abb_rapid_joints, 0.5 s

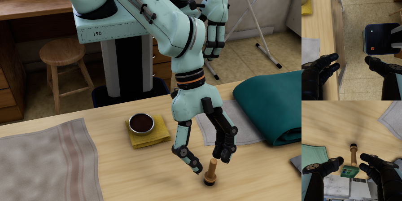R joints -13 70 5 41 -44 55 -94, 902 -19 86, 47 13 -87, -25 97 1, 44, tips 0 -34 176, 15 33 178, -15 33 178. L joints 34 35 57 119 -65 64 35, 491 134 103, 0 -19 -98, -100 0 0, 71, tips 0 48 177, 15 -46 178, -15 -46 178. Torso joints 497. Camera 1260 -251 630, -72 19 -67, 27 96 0
T_ROB_R: MoveAbsJ [-12.9,70.1,4.9,40.5,-43.7,55.3,-94.4], vmax, fine, tool0;
T_ROB_R: g_MoveTo 44.1;
T_ROB_R: Set_thumb [0.0,-33.8,176.4];
T_ROB_R: Set_index [15.2,32.6,178.2];
T_ROB_R: Set_middle [-15.2,33.0,177.9];
T_ROB_L: MoveAbsJ [34.2,34.8,57.2,119.5,-65.4,64.1,35.1], vmax, fine, tool0;
T_ROB_L: g_MoveTo 71.5;
T_ROB_L: Set_thumb [0.0,47.9,176.7];
T_ROB_L: Set_index [15.2,-46.2,178.4];
T_ROB_L: Set_middle [-15.2,-45.9,178.4];
Set_torso [496.9];

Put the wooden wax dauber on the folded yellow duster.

T_ROB_R: MoveAbsJ [-12.8,72.6,5.0,37.4,-43.6,55.7,-95.2], vmax, fine, tool0;
T_ROB_R: g_MoveTo 42.6;
T_ROB_R: Set_thumb [0.0,-33.6,176.5];
T_ROB_R: Set_index [15.2,30.6,178.2];
T_ROB_R: Set_middle [-15.2,32.1,177.8];
T_ROB_L: g_MoveTo 72.1;
T_ROB_L: Set_thumb [0.0,48.2,176.7];
T_ROB_L: Set_index [15.2,-46.5,178.4];
T_ROB_L: Set_middle [-15.2,-46.3,178.4];
